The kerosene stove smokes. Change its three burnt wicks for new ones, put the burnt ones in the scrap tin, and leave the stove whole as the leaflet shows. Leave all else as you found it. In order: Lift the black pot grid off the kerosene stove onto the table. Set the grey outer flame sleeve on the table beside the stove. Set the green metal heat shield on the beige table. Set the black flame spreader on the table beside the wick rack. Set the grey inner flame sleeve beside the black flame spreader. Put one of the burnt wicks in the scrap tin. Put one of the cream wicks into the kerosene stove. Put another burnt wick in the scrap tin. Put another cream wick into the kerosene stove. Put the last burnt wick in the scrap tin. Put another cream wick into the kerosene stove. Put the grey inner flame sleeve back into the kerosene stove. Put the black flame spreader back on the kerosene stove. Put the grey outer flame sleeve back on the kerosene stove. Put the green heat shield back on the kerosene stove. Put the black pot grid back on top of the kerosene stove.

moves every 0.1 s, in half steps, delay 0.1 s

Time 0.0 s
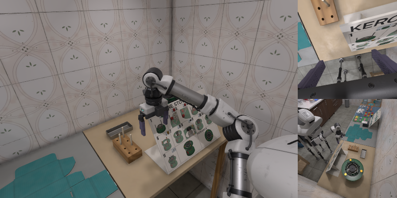C527 R501613396500600500581500559110e576597369

hold
R500498500
R500492500e500492500
R500482500e500482500
R500474500e500474500
R500468500e500468500
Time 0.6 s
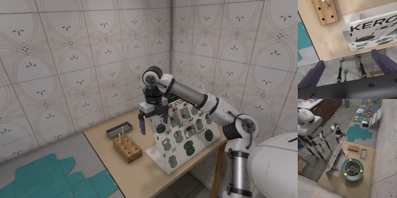C527 R501611396500600500581500559110e576595369

R500462500e500462500
R500454500e498456499
R500450500e496454499
R500452500e498456499
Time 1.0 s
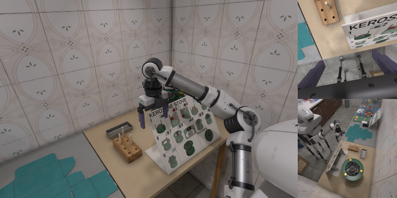C527 R501602396500600500581500559110e575587369

R500454500e498458499
R500460500e500460500
R500462500e500460500
R500460500e500460500
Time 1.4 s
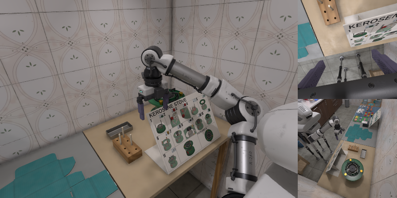C527 R501592396500600500581500559110e575577368

R500460500e500460500
R500462500e502460501
R500460500e502458501
R500456500e500456500
